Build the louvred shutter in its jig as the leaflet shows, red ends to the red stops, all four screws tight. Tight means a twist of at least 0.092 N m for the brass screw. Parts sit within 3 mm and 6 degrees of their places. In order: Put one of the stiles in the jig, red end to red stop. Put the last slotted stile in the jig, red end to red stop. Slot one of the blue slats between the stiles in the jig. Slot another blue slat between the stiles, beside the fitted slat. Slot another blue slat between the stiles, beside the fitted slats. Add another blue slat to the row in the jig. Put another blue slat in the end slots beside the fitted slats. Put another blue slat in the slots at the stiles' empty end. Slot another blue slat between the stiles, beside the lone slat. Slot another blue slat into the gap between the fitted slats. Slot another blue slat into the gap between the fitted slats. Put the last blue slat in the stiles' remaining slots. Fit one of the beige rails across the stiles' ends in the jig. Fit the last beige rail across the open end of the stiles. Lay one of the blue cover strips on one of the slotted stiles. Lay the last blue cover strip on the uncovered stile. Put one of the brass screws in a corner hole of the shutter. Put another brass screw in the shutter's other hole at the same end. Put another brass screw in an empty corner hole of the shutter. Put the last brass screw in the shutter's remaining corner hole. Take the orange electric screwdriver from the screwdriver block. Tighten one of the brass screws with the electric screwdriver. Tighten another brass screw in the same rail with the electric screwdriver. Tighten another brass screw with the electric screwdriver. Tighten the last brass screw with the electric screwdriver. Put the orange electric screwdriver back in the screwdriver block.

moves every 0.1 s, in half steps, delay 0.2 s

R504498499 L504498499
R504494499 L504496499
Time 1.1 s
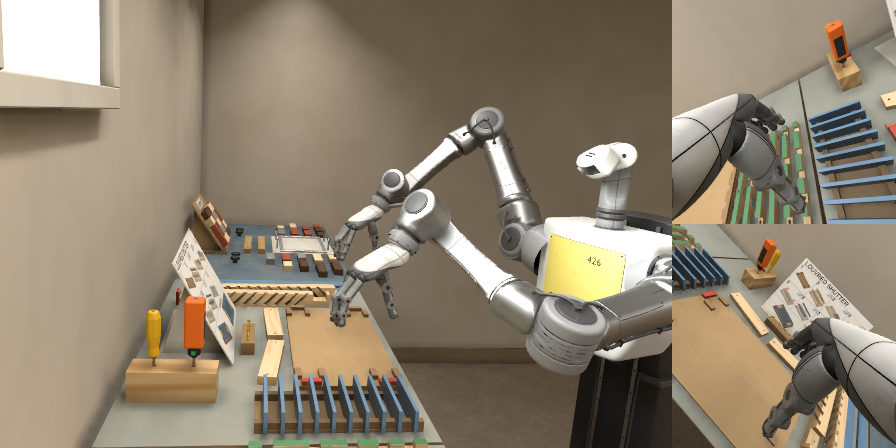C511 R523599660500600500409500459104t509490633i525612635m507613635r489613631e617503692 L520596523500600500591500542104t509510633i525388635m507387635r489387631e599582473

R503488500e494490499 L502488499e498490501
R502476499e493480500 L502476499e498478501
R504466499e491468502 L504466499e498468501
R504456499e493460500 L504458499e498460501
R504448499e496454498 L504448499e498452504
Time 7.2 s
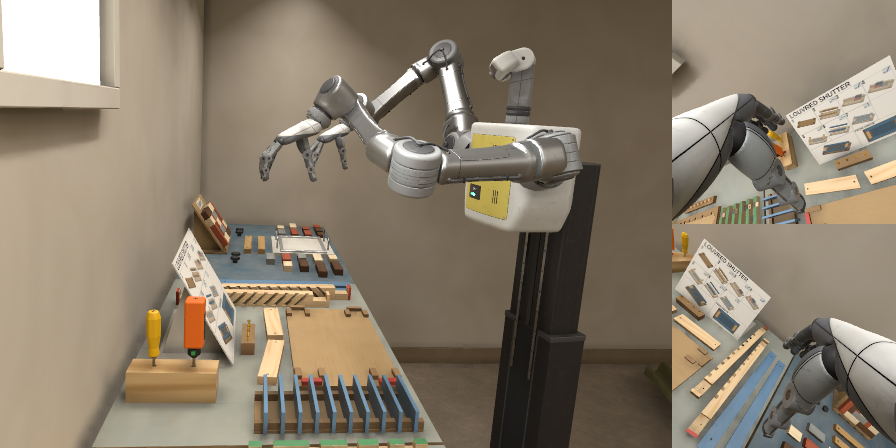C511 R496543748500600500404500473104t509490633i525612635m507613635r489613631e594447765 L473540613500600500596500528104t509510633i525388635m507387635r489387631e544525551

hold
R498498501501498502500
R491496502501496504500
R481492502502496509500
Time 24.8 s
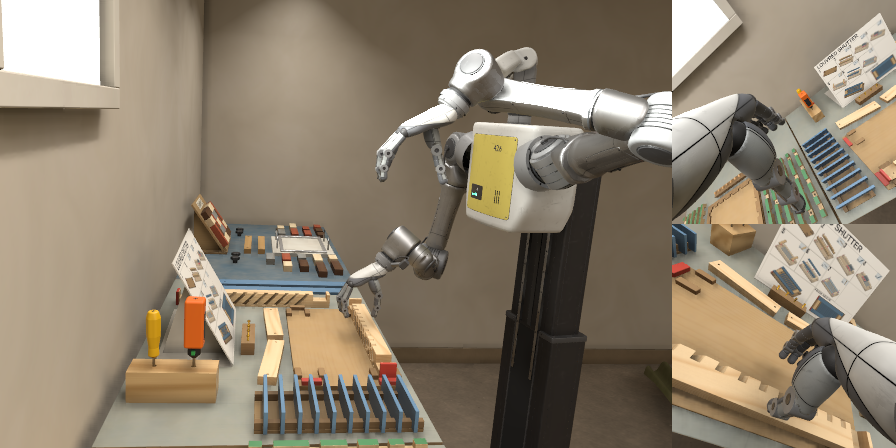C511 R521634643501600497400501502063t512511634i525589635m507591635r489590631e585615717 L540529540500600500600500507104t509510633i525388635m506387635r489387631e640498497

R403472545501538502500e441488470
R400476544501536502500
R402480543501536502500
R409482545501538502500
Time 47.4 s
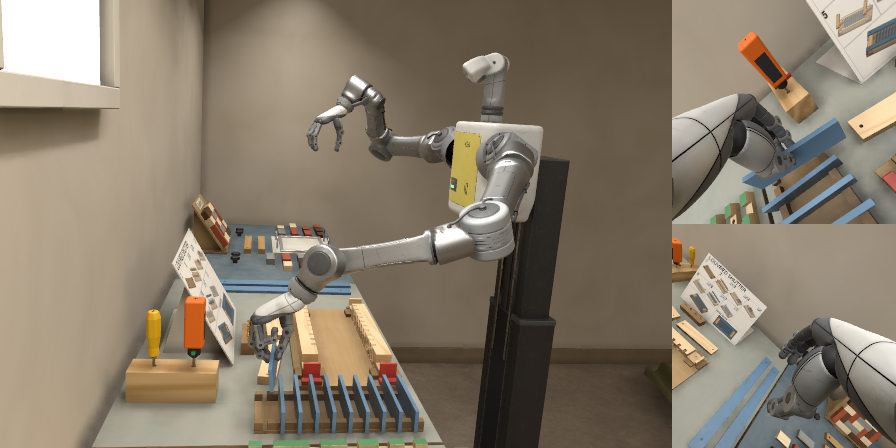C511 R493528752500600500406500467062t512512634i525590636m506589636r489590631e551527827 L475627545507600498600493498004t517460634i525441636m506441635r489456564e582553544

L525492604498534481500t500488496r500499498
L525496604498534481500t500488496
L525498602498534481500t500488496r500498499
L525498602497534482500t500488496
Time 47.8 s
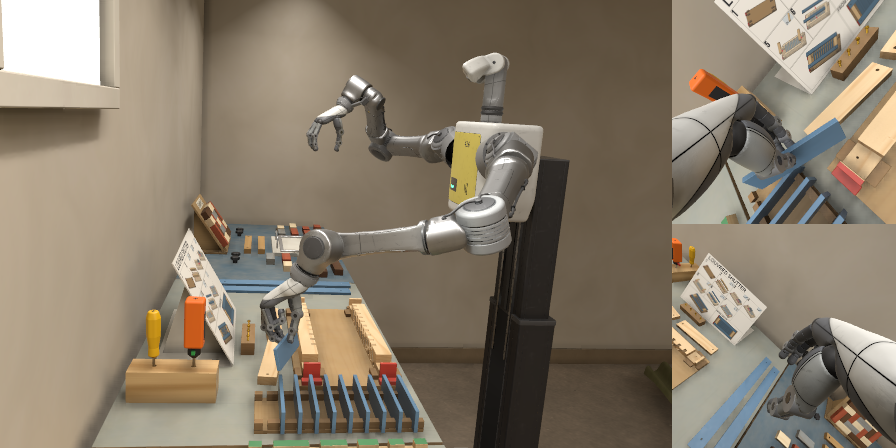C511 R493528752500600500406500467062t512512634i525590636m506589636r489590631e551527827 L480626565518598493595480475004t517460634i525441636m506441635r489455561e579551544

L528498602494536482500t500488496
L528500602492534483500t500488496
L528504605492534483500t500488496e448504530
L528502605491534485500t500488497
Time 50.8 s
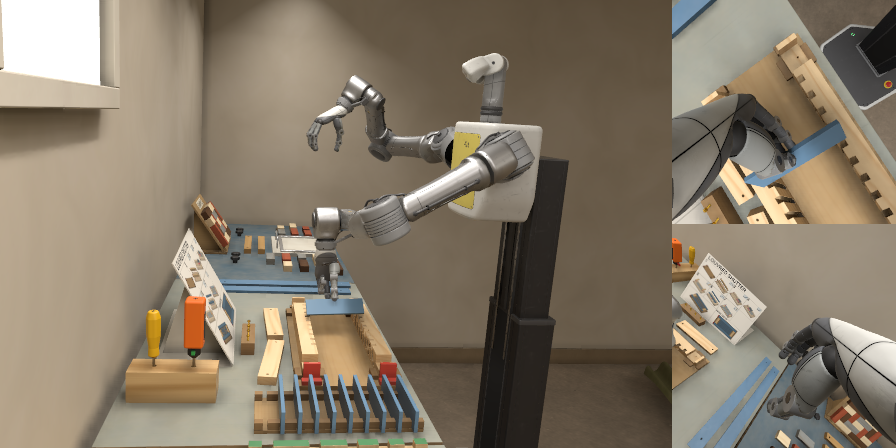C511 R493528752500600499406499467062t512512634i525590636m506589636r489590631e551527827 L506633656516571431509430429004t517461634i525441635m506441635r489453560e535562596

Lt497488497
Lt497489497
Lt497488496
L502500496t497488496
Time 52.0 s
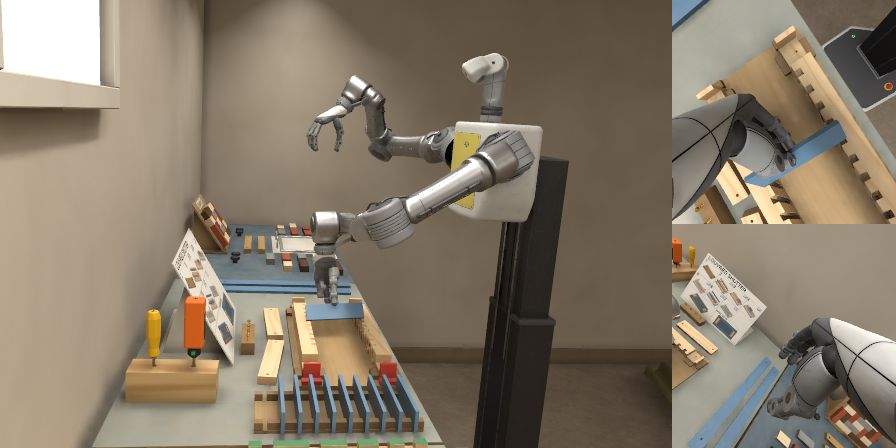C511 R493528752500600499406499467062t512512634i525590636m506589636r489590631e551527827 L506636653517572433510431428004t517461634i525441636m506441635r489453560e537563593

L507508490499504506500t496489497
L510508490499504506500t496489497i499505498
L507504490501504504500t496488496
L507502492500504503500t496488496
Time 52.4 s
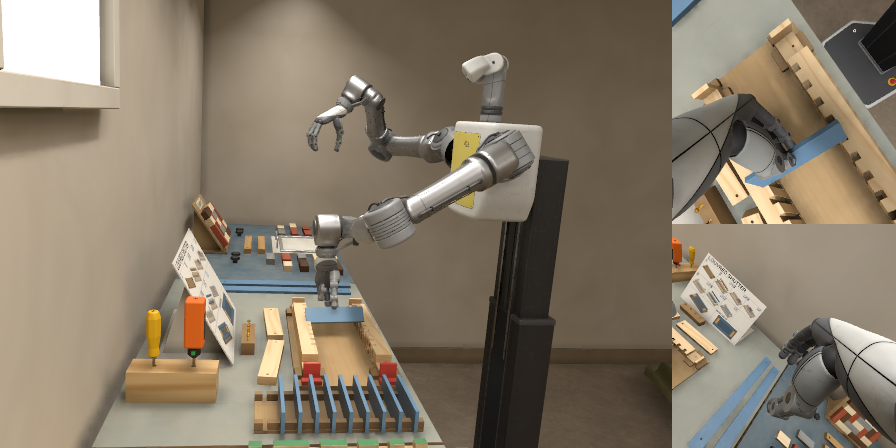C511 R493528752500600499406499467062t512512634i525590636m506589636r489590631e551527827 L507638652514573433510431428004t517461634i525441636m506441635r489453560e537563592

Lt496488496
Lt496489496
Lt496489496
Lt496489496
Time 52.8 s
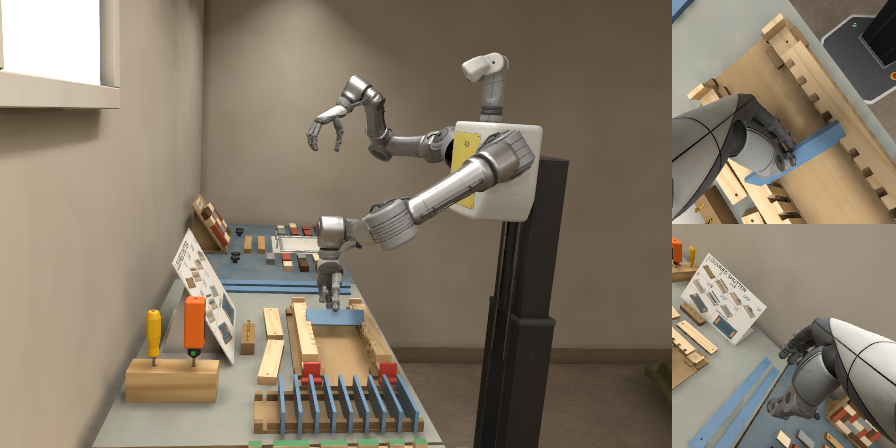C511 R493528752500600499406499467062t512512634i525590636m506589636r489590631e551527827 L507639651510573432509431428004t517461634i525441635m506441635r489453560e538563590

L502500496t496489496
L504504492t496489496
L503510485t496489496
L504516479t496489496
L505520474t496489497
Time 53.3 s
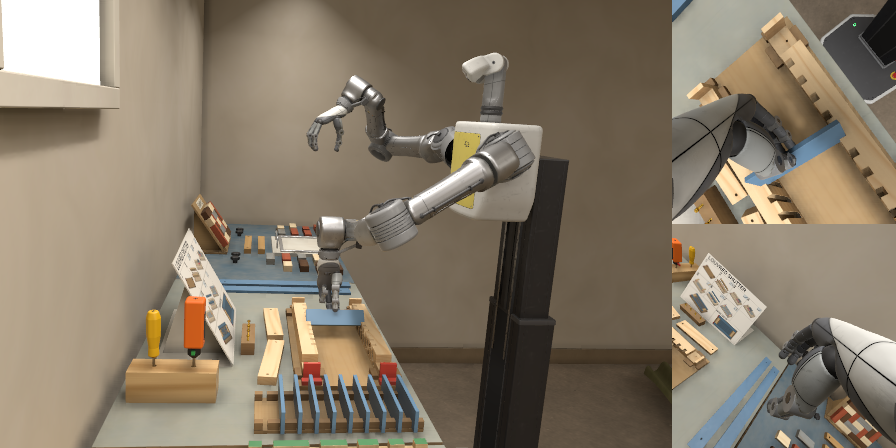C511 R493528752500600499406499467062t512512634i525590636m506589636r489590631e551527827 L507639650510573432509431428004t517461634i525441635m506441635r489453560e538563590

L506522472t496489497
L506518475t496489496
L505514481t496489496
L503508488t496489497
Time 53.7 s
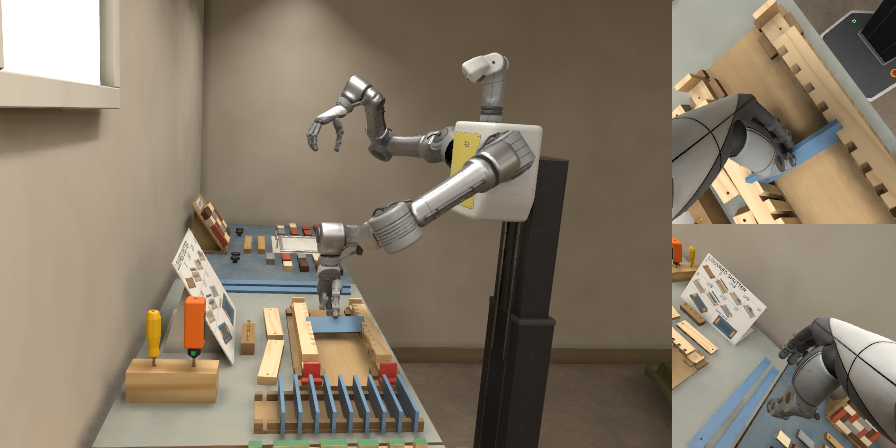C511 R493528752500600499406499467062t512512634i525590636m506589636r489590631e551527827 L508643646510573432509431428004t517461634i525441635m506441635r489453560e540565587

Lt496489497
Lt496489497
Lt496489496
Lt496489496
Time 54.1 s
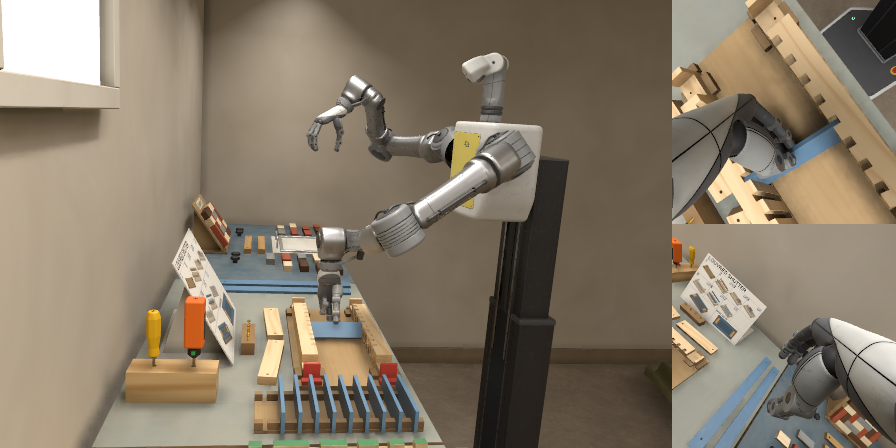C511 R493528752500600499406499467062t512512634i525590636m506589636r489590631e551527827 L508645643510573432509431428004t517460634i525441635m507441635r489453560e542565586

Lt498495498i500503499m500503499
L502498499t500500501i500501500m500501500
Lt500501500i500499500m500499500
hold
L501496502t500501499i500499499m500499499
L502490506t500501500i500499500m500499500
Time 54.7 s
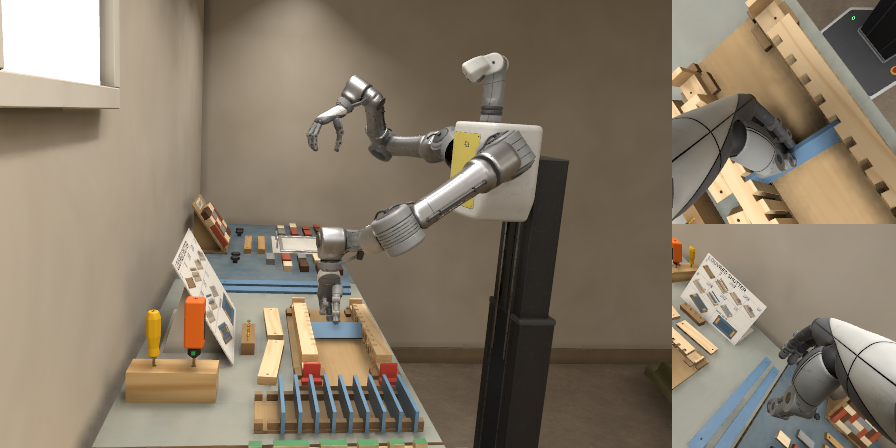C511 R493528752500600499406499467062t512512634i525590636m506589636r489590631e551527827 L508645644510572432509431428007t516462635i526439636m507439636r489453560e542565586

L499480511t499504500i499495500m500495500
L497470515501498502500t499505500i500493500m500493500r500502505
L493464510502492503500
L492462499505488504500r500501506
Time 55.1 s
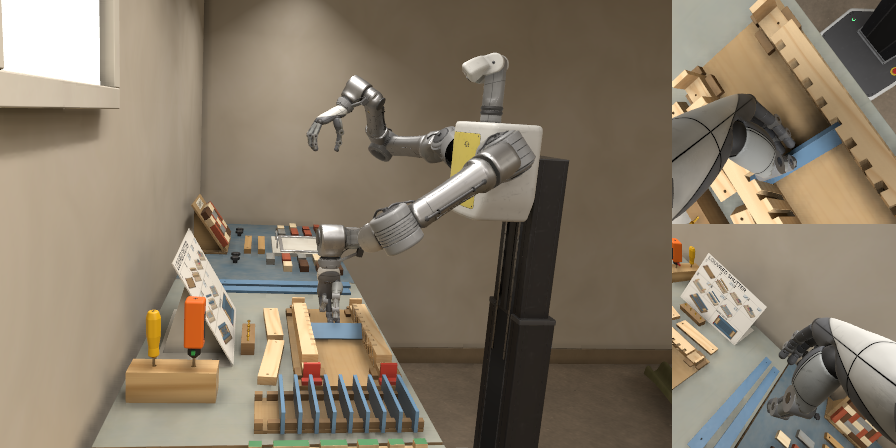C511 R493528752500600499406499467062t512512634i525590636m506589636r489590631e551527827 L507642646510573432510431428015t516466634i525434635m507434635r489454562e540564587

L486468473508480504500r500501506
L483476445511474504500r500501505
L480482422514470505500r500501503
L479486407515468506500
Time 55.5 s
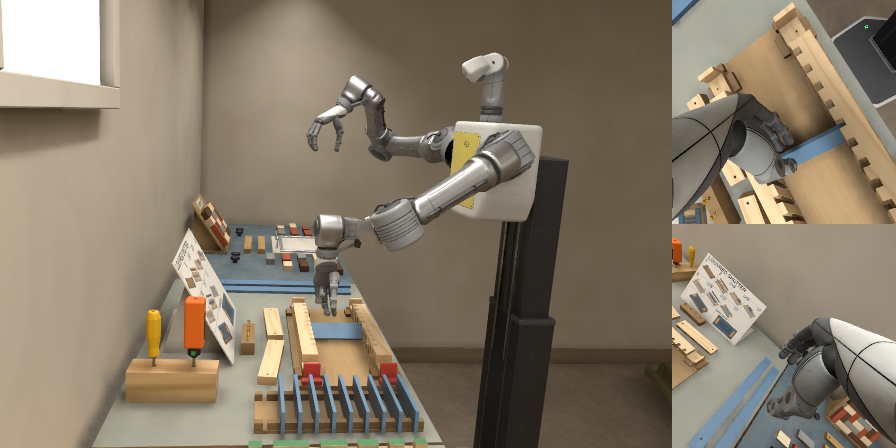C511 R493528752500600499406499467062t512512634i525590636m506589636r489590631e551527827 L505636642517576438521435427020t516467634i526432635m507432635r489456570e542561581

L477488401516464508500
L477492401516464508500
L475494403515466509500
L477494401513466510500r500500501
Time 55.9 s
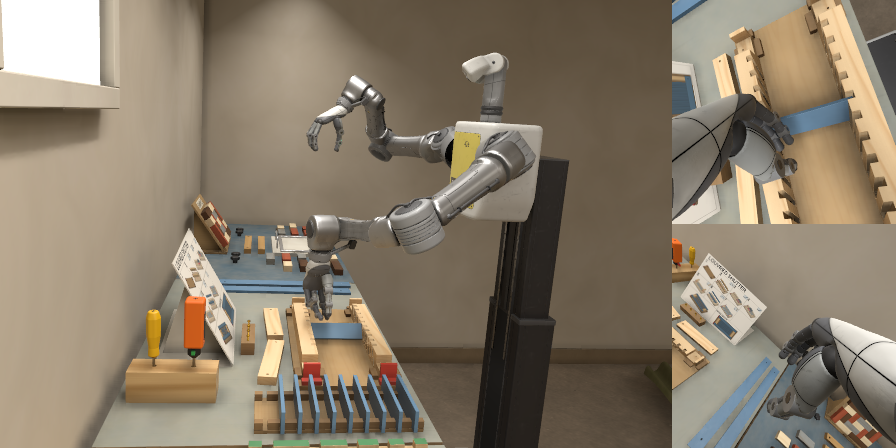C511 R493528752500600499406499467062t512512634i525590636m506589636r489590631e551527827 L501634626525583450539444427020t516468634i526432635m507432635r489456571e550559569

L480496399514464512500
L480496399513464513500e552482453
L481494401511466514500
L483490402511466514500
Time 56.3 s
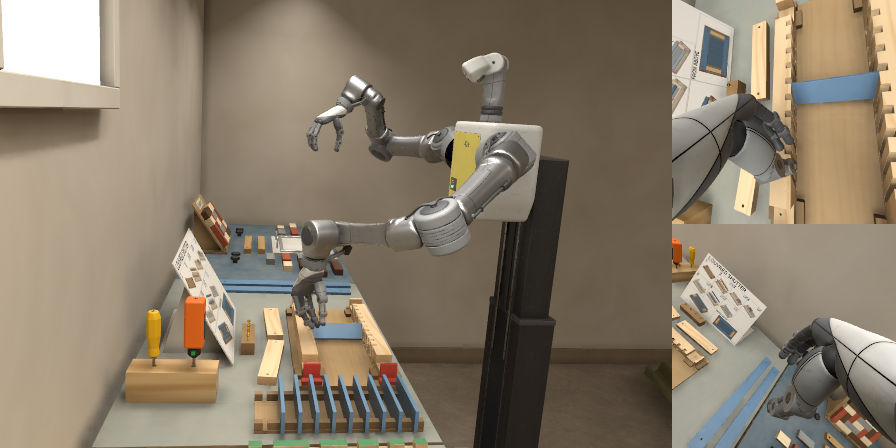C511 R493528752500600499406499467062t512512634i525590636m506589636r489590631e551527828 L495634604530590468563456436020t516468634i526432635m507432635r489456572e564555554

L485492403511464514500
L485496403509464515500
L485500403508466514500
L485500405507466515500
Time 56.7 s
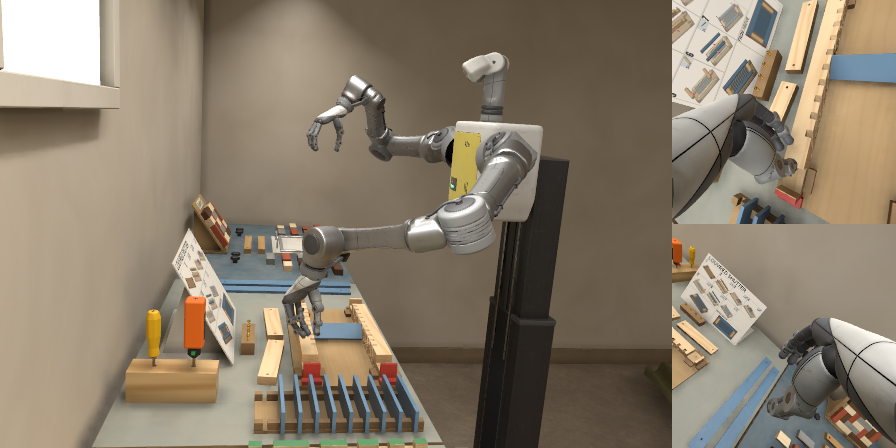C511 R493528752500600499406499467062t512512634i525590636m506589636r489590631e551527828 L491633585527595482581467451020t516468634i526432635m507432635r489456572e575552547

L484500407506464518500
L486502407506464518500
L487502404503466518500
L485502405501466517500
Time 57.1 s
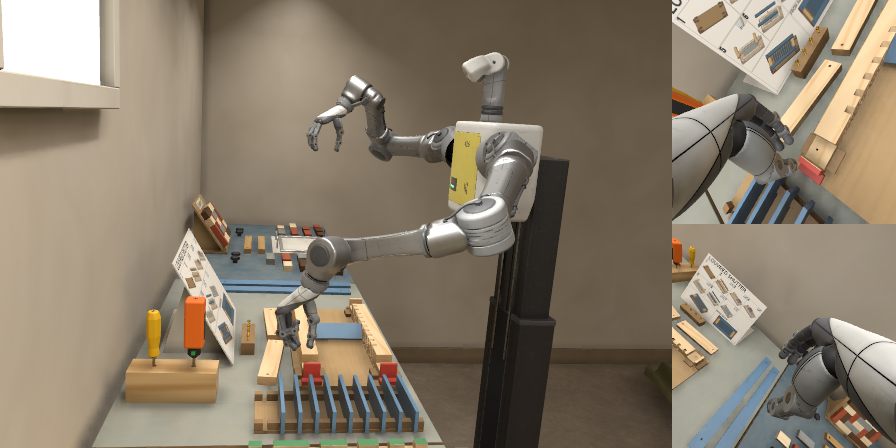C511 R493528752500600499406499467062t512512634i525590636m506589636r489590631e551527828 L488633566520598493594479472020t516468634i526432635m507432635r489456572e583552543

L484504407501466517500
L485506408502466519500
L488510416501468517500e510518503
L489512430499472516500e505520506
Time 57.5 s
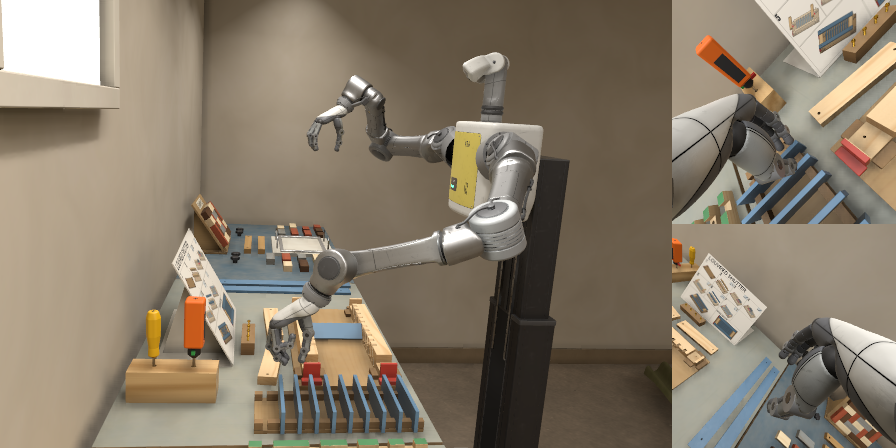C511 R493528752500600499406499467062t512512634i525590636m506589636r489590631e551527828 L484634547509600499599491495020t516468634i526432635m507432635r489456572e588554542

L490516447500478513500
L492522463499484508500
L496524478499490506500
L501520492
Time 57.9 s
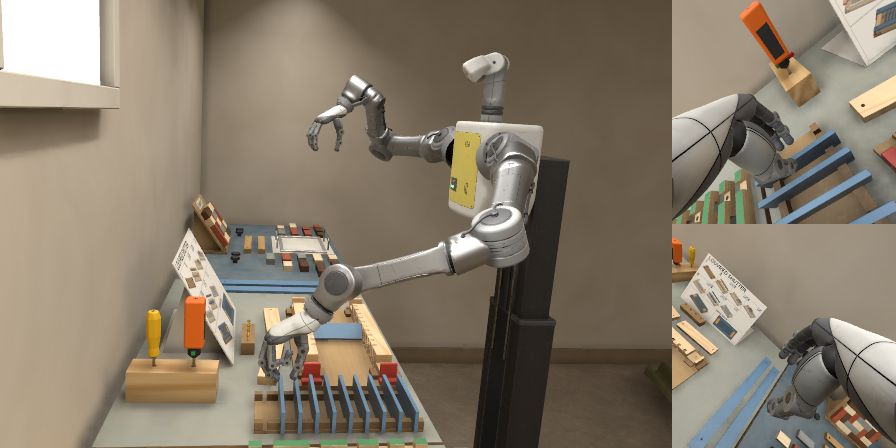C511 R493528752500600499406499467062t512512634i525590636m506589636r489590631e551527828 L481638534501600501599499511020t516468634i526432635m507432635r489456572e589558543

L503512500
L503504500
hold
hold
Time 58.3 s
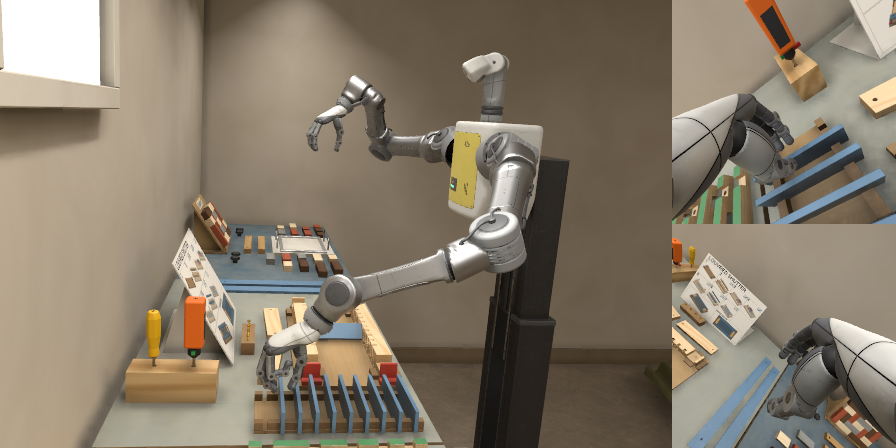C511 R493528752500600499406499467062t512512634i525590636m506589636r489590631e551527828 L481641533500600501599500513020t516468634i526432635m507432635r489456572e588560544

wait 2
L502498503
L502498506
hold
L501496504
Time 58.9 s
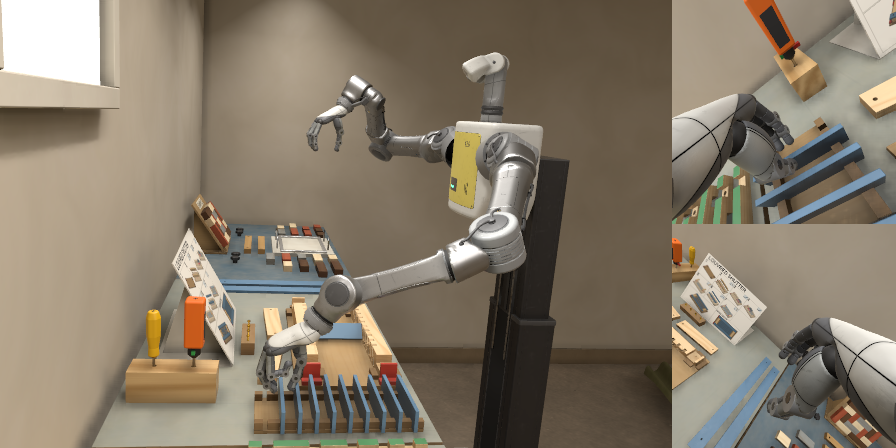C511 R493528752500600500406499467062t512512634i525590636m506589636r489590631e551527828 L481641533500600500599500513020t516468634i526432635m507432635r489456572e588560544

L501496502
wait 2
L501502502
L500508500
L498516501
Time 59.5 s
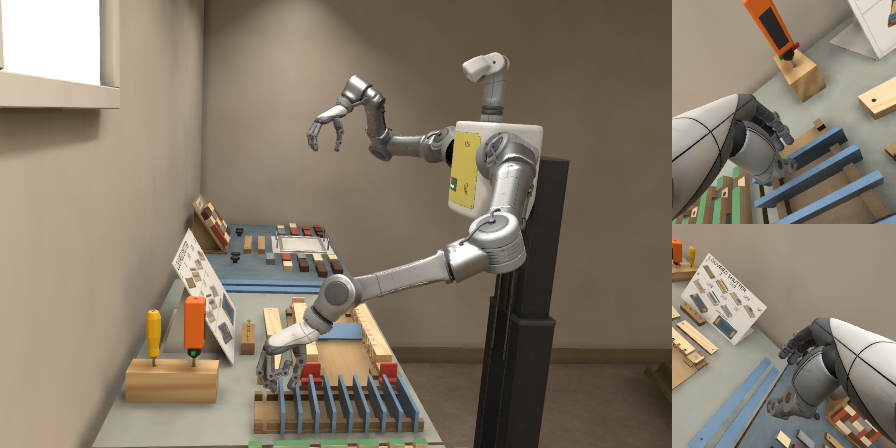C511 R493528752500600500406499467062t512512634i525590636m506589636r489590631e551527828 L481641534500600500599500513020t516468634i526432635m507432635r489456572e588560545

L498520504
L498520504
L501514502
L501506502
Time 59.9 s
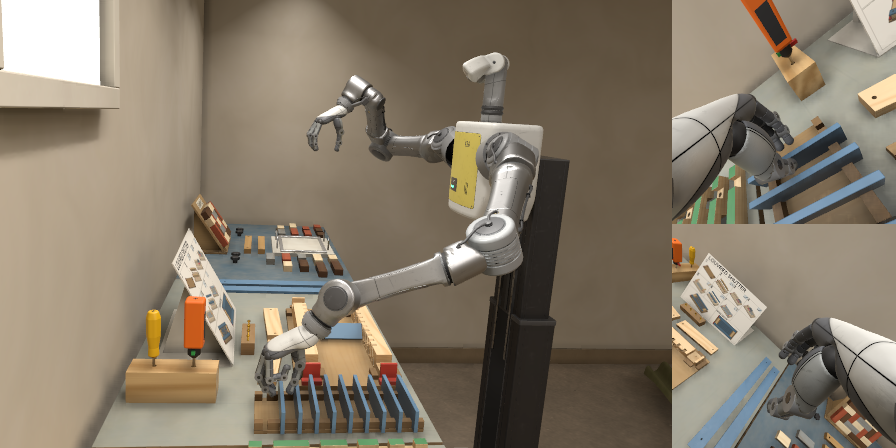C511 R493528752500600500406499467062t512512634i525590636m506589636r489590631e551527828 L480644534500600500599500513020t516468634i526432635m507432635r489456572e587562546

hold
hold
L503498500
hold
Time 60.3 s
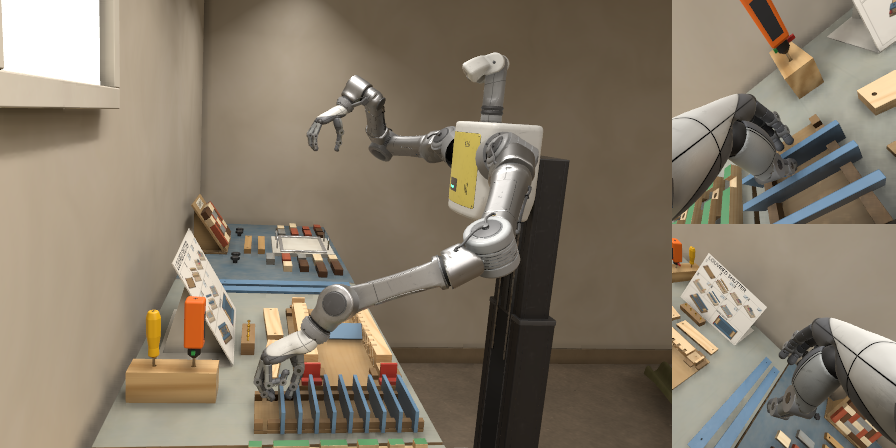C511 R493528752500600500406499467062t512512634i525590636m506589636r489590631e551527828 L480646534500600500599500513020t516468634i526432635m507432635r489456572e586563547

hold
Lt500497500i500503500m500503500
L504496502t501495500i500505500m500505500
Li500505500m500505500
Lt501496500i500505500m500505500
L501496502t501496500i500505500m500505500
Lt501496500i500505500m500505500
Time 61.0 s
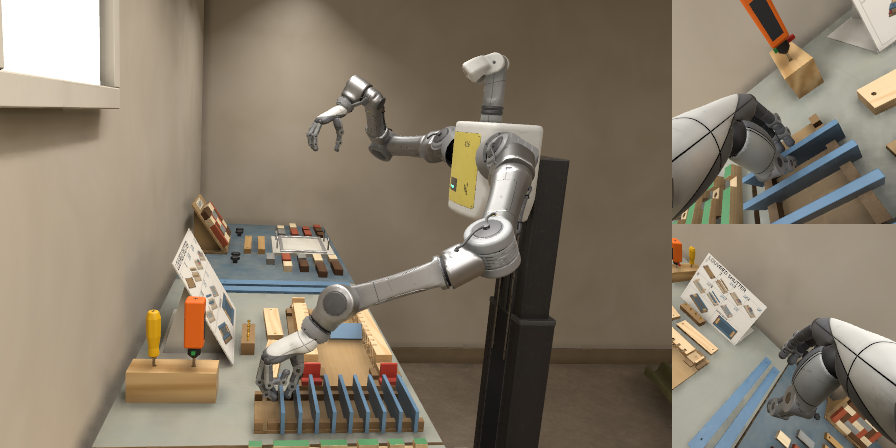C511 R493528752500600499406499467062t512512634i525590636m506589636r489590631e551527828 L480646534500600500599500513010t516463634i526437635m507437635r489456572e587563547

L501490502t500501500i500506500m500503500
L501482502t500496499i499502499m500502499r500500499
L502464503t501490497i499503498m500503498r500500497
L503448508499502498500t502484495i498504498m500504497
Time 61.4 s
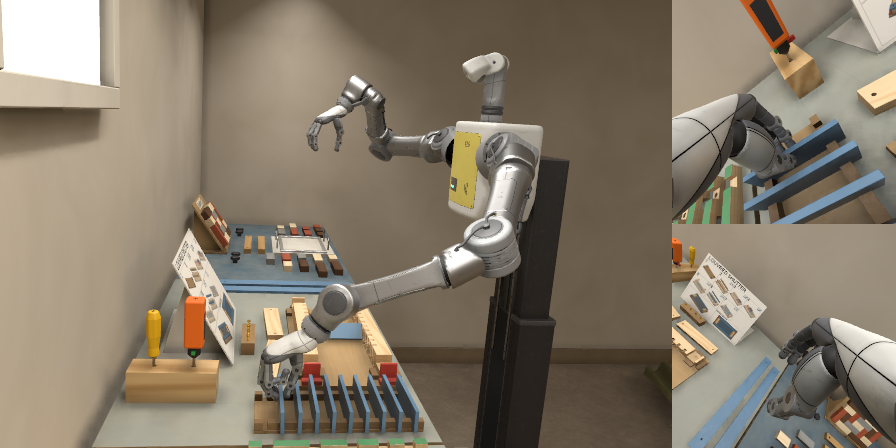C511 R493528752500600500406500467062t512512634i525590636m506589636r489590631e551527828 L480645534500600500599500513006t516463635i526442636m507441636r489456572e587563546

L505434514499506498500t501486495i499505498r500500497
L508432527499510496500t501487495i498507497m499506497r500500497
L511444544500516490500t501488496m499507497r500500497
L513458566500522487500t501488496r500500497
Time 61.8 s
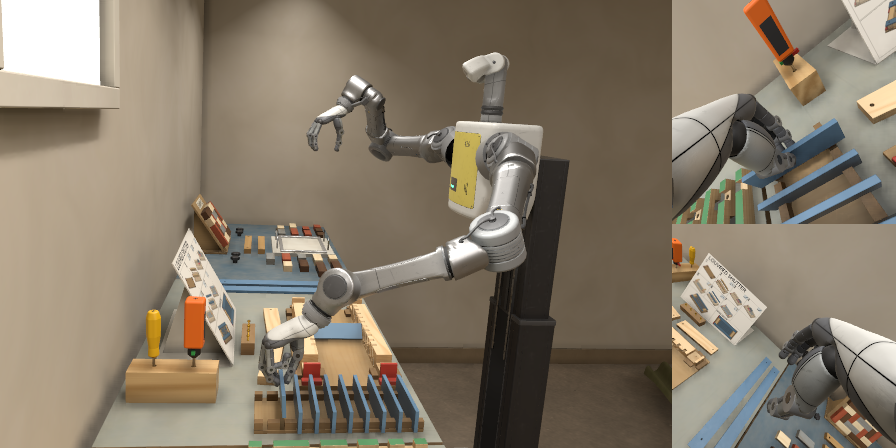C511 R493528752500600500406500467062t512512634i525590636m506589636r489590631e551527828 L480635536501600499599499511004t517460634i526440636m507440635r489456568e590556542

L512476587499528486500t501487497i499507498r500499497
L513486601499532483500t501487496m500506498r500499497
L516494609498534481500t501487496r500499497e465486507
L520492611498534481500t501487495
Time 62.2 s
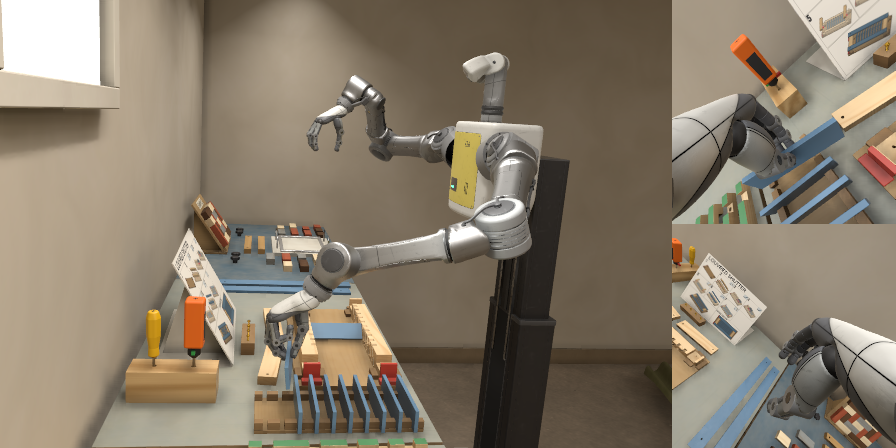C511 R493528752500600500406500467062t512512634i525590636m506589636r489590631e551527827 L482628547507600498600493498004t517460634i525440635m507441635r489456564e589552541

L521492610498534481500t501487496r500499498
L524492610498534481500t501487496
L523492611497534482500t501487496r500499499
L521494613494534482500t501487496m499506497
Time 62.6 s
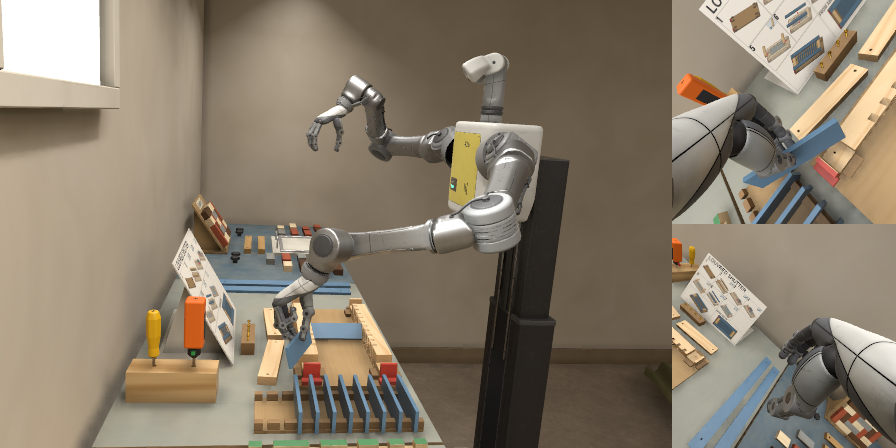C511 R493528752500600500406500467062t512512634i525590636m506589636r489590631e551527827 L487626571520598492594478472004t517460634i526441636m507441636r489455561e581550543

L518496612492534483500t501487496
L519498609492534483500t501487496
L517498608491534485500t501487496
L517498608491534485500t501487496
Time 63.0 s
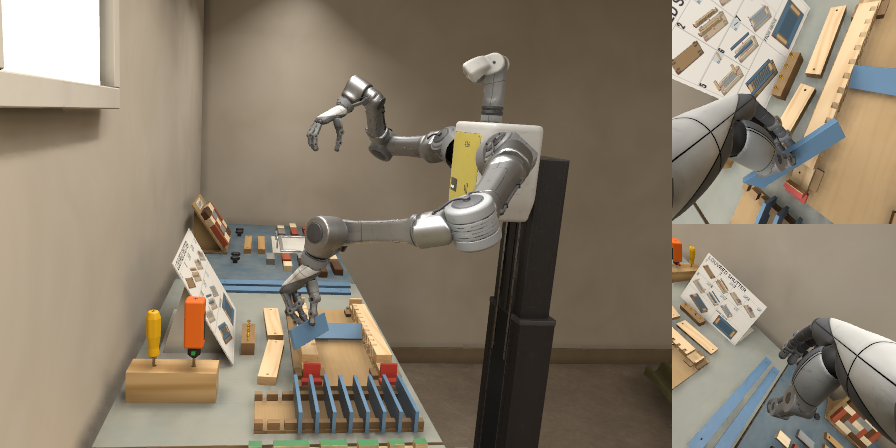C511 R493528752500600500406499467062t512512634i525590636m506589636r489590631e551527827 L491625590527595483583468455004t517460634i526441636m507441636r489454560e574551547

L519498609489534486500t501487496
L519498609489534486500t501487495e426508562
L519500609489534486500t501487495e424506569
L517502608489534486500t501487496
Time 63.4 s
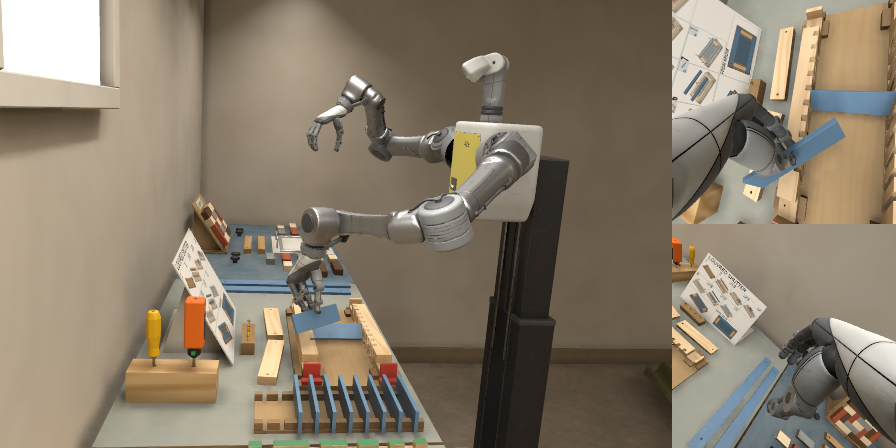C511 R493528752500600500406500467062t512512634i525590636m506589636r489590631e551527827 L494625614531589467564455438004t517460634i526441636m507441636r489454560e557554559

L518504605489534489500t501487496
L521504603487534490500t501487496
L524504603487534490500t501487495
L525506602487532490500t500487495
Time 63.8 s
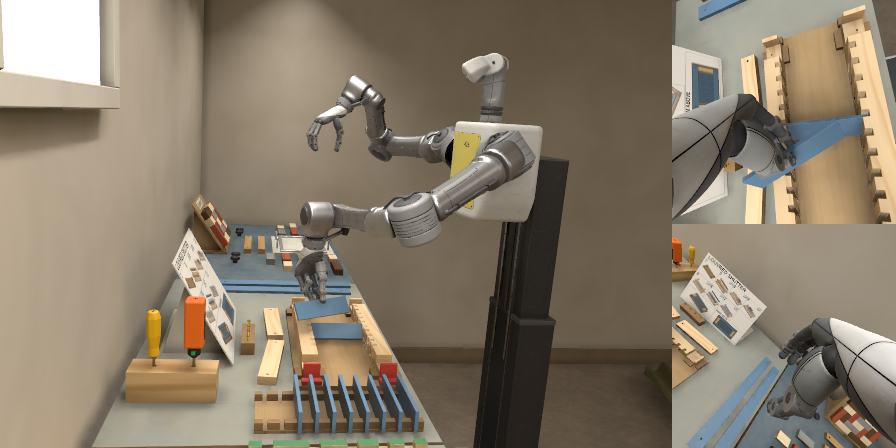C511 R493528752500600500406500467062t512512634i525590636m506589636r489590631e551527827 L497626633530584454546445430004t517460634i526441636m507441635r489454560e547556570

L525506597485532491500t500487496
L522508591487530493500t500487496
L521512573490526493500t500487496
L520518553492520493500t500487496
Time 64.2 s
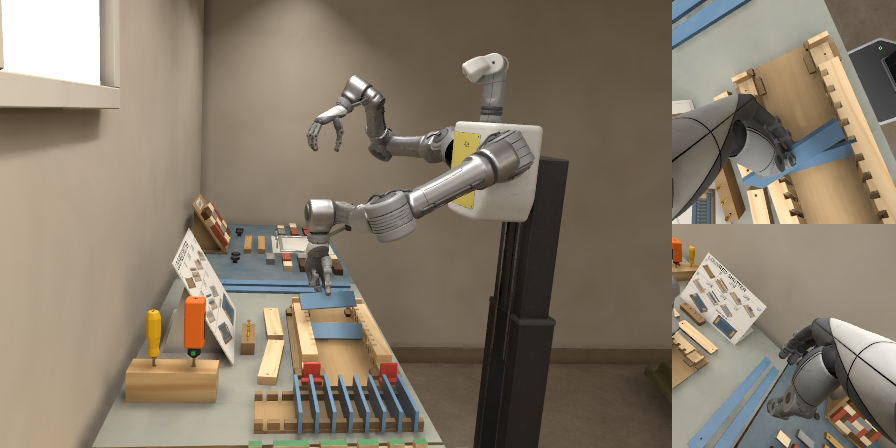C511 R493528752500600500406500467062t512512634i525590636m506589636r489590631e551527827 L502627655522575438522434428004t517460634i526441636m507441635r489454560e533558594

L516520528495514496500t500487496
L511518511499508498500t500487495
L508516497t500487495
L505512494t500487496
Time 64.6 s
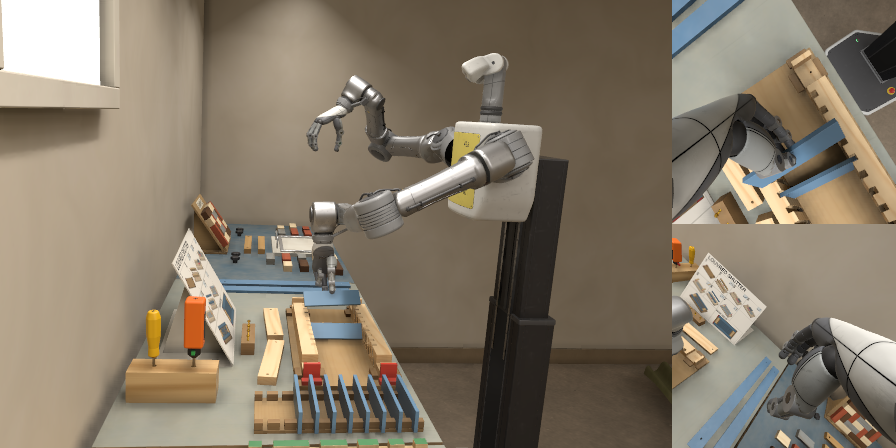C511 R493528752500600499406499467062t512512634i525590636m506589636r489590631e551527827 L504630665517571431511429430004t517460634i526441636m507441635r489454560e531560603

L504506495500500500500t500487496
Lt500487496
Lt500487496
Lt500487496
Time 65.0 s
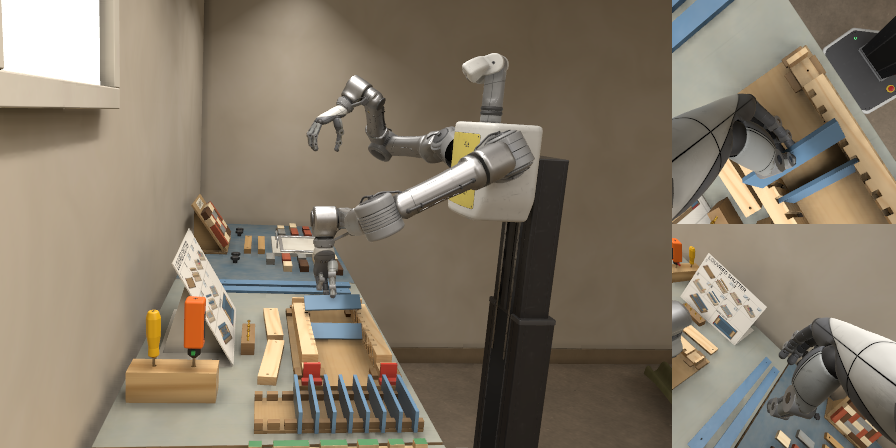C511 R493528752500600499406499467062t512512634i525590636m506589636r489590631e551527827 L505633664516571431509429430004t517460634i526441636m507441635r489454560e532561603

Lt500487496
Lt500487495
L504498495t500487495
Lt500487496
L504498495t500487496
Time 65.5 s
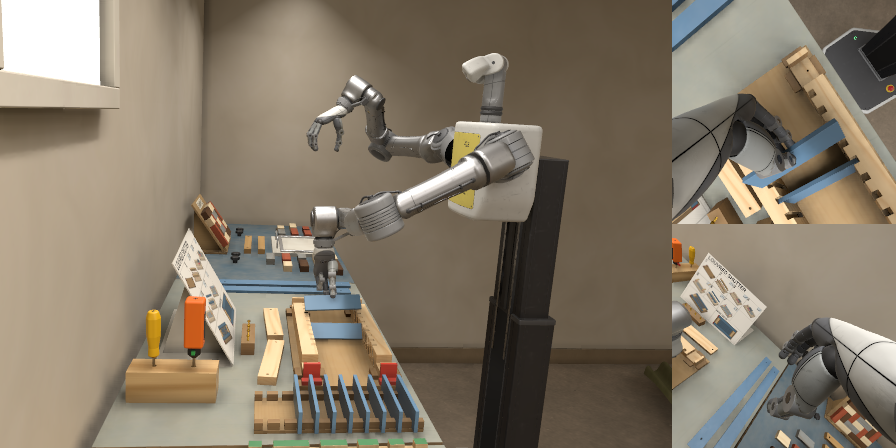C511 R493528752500600499406499467062t512512634i525590636m506589636r489590631e551527827 L505633664516570431509429430003t517460634i526441636m507441635r489454560e532561603

Lt500487496
Lt500487496
Lt500487496
L503500498t500487496
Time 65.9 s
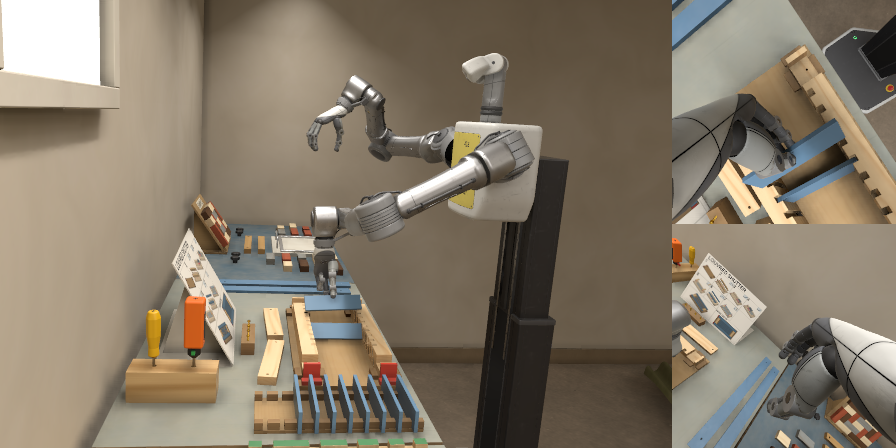C511 R493528752500600499406499467062t512512634i525590636m506589636r489590631e551527827 L505633664516570431509429430004t517460634i526441636m507441635r489454560e532561603

L504500495504500499500t500487495
L504504492507500500500t500487495
L506506488508500501500t500487496
L505510486506500501500t500487496
L503510488t499487496
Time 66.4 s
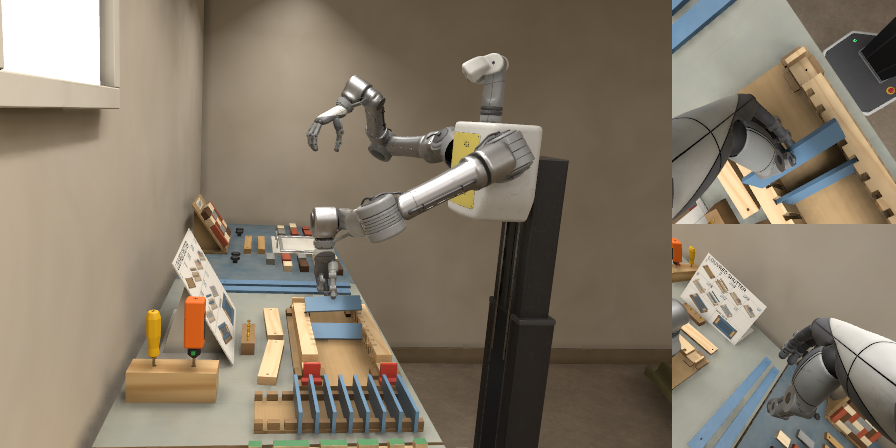C511 R493528752500600499406499467062t512512634i525590636m506589636r489590631e551527827 L506634663516573434509432427004t517460634i526441636m507441635r489454560e533562600

L501512492t499487496
L501510492501502502500t499487496
L504510492501504504500t499487496
L509510488499506506500t499487495
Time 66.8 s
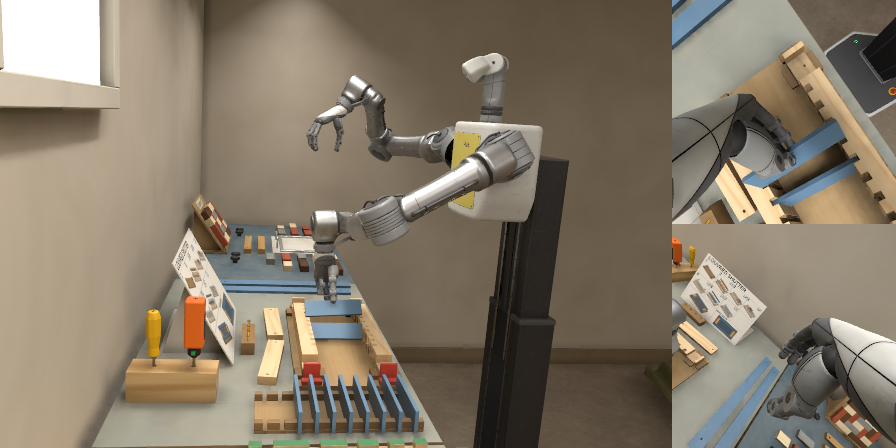C511 R493528752500600499406499467062t512512634i525590636m506589636r489590631e551527827 L505637661516574435509433426004t517460634i526441636m507441635r489454560e534563599

L510508487499506506500t499487495
L509506488499504506500t499487496
L507502492501504504500t499488496
L505500496t499487496
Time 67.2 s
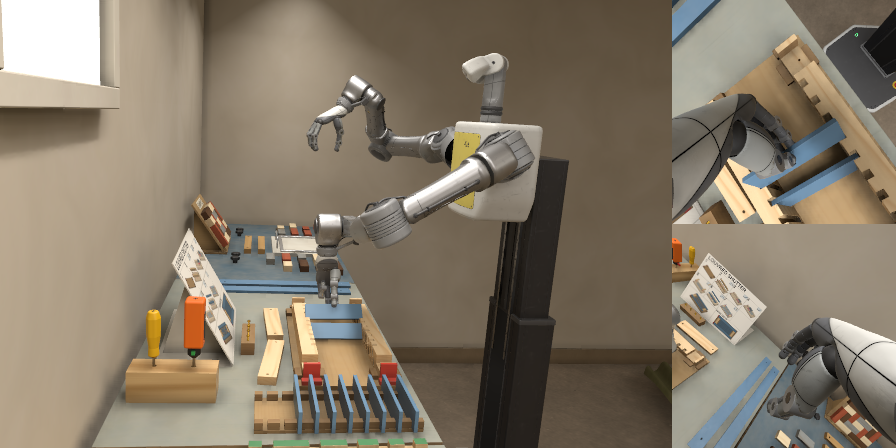C511 R493528752500600499406499467062t512512634i525590636m506589636r489590631e551527827 L506639659511574434509433426004t517460634i526441636m507441635r489454560e536564596

L503498498500500500500t499487496
Lt499487496
L502498499t499487496
L502500496t499487496
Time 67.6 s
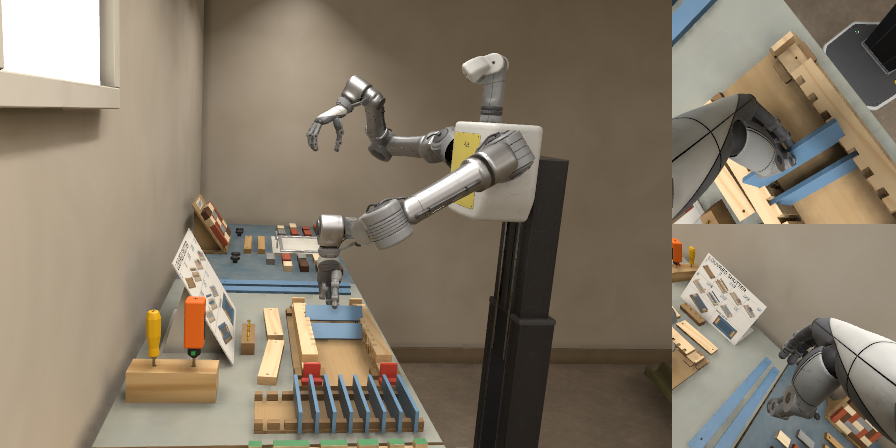C511 R493528752500600499406499467062t512512634i525590636m506589636r489590631e551527827 L507639659510574434509433426004t517460634i526441636m507441635r489454560e536564596

L502504493t499487495
L506510488503500500500t499487495
L507514482t499488496
L507520477t499488496
L506522475t499488496
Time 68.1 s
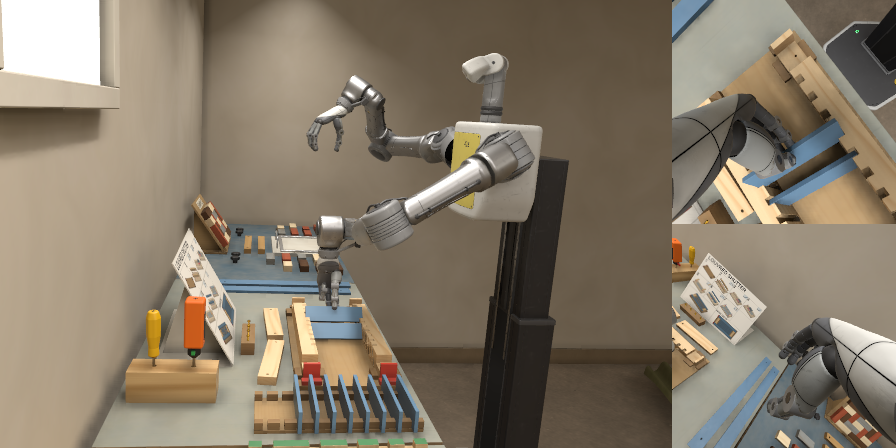C511 R493528752500600499406499467062t512512634i525590636m506589636r489590631e551527827 L507640658510575434509433426004t517460634i526441636m507441635r489454560e536564595

L504522476t499487496
L505516481t499487496
L505510486t499487496
L504504492t499487496
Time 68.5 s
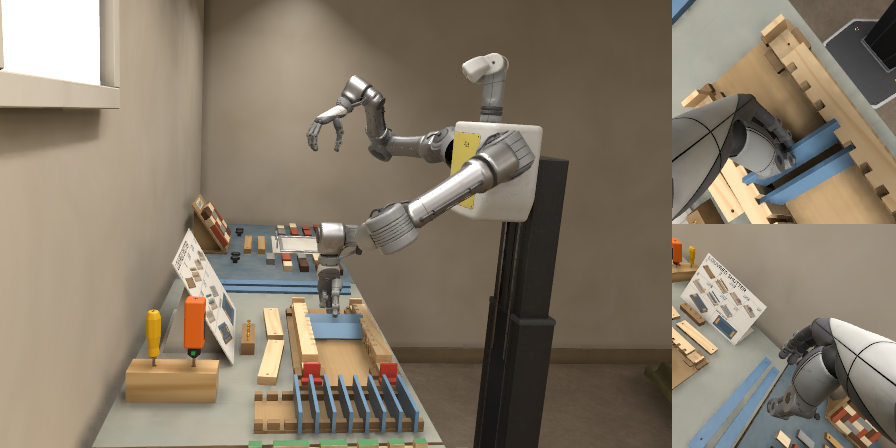C511 R493528752500600499406499467062t512512634i525590636m506589636r489590631e551527827 L508645653510575435509434425004t517460634i526441636m507441635r489454560e539566592

Lt499487496
Lt499487496
Lt499487496
Lt499493498i499504499m500503499
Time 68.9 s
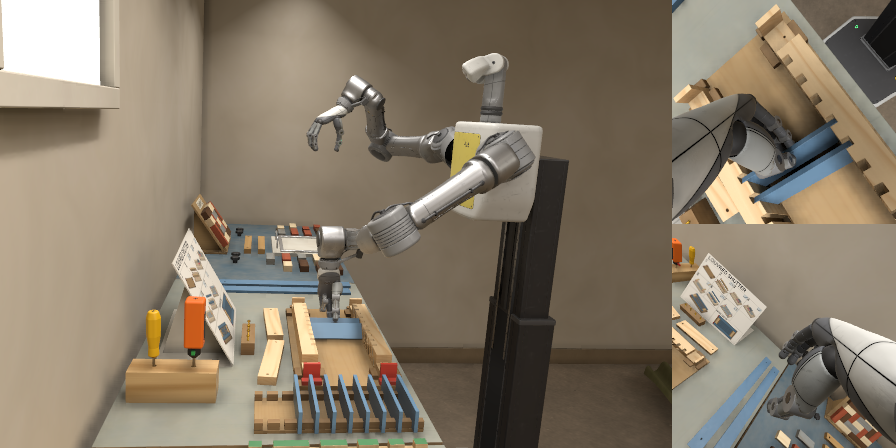C511 R493528752500600499406499467062t512512634i525590636m506589636r489590631e551527827 L508646652510575435509434426004t517461634i526441636m507441636r489454560e540567591

L501498502t500499500i500501500m500501500
L501496502t500501500i500499500m500499500
hold
L503496500t500500499i500499499m500499499
L501492504t500501500i500499500m500499500
L499482508t499504500i500495500m500496500
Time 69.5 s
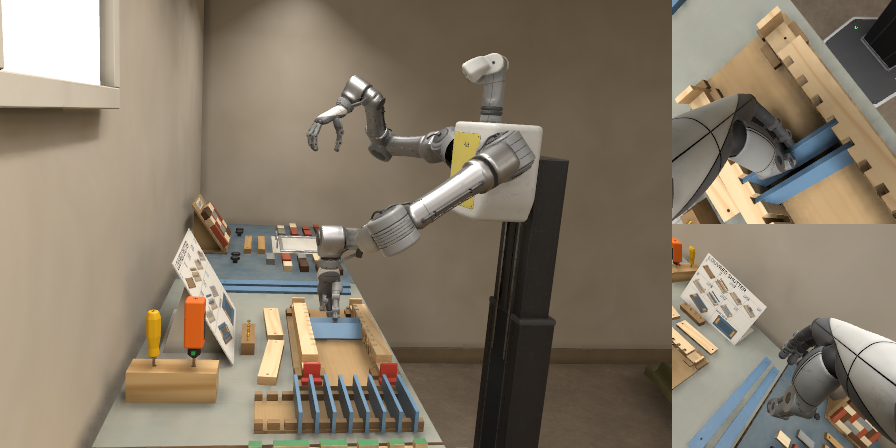C511 R493528752500600499406499467062t512512634i525590636m506589636r489590631e551527827 L508646652510575435509434426007t516462635i526439636m507439636r489454560e540567591

L497470512500498500500t499507500i500492500m500492500r500502505
L495462506501494502500t499504500r500503507e489478499
L491460492505488504500i500497500r500502507
L489462466508480504500m500499500r500500506
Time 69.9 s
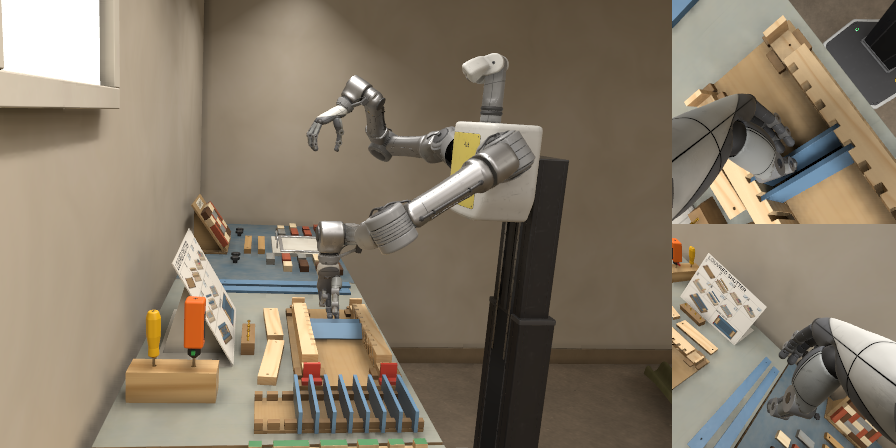C511 R493528752500600499406499467062t512512634i525590636m506589636r489590631e551527827 L507641654511575435510434425020t515468634i526432636m507432635r489456565e538564592

L486472440511474504500r500500504
L484478417512470506500
L483486402513466507500
L486492397513466507500
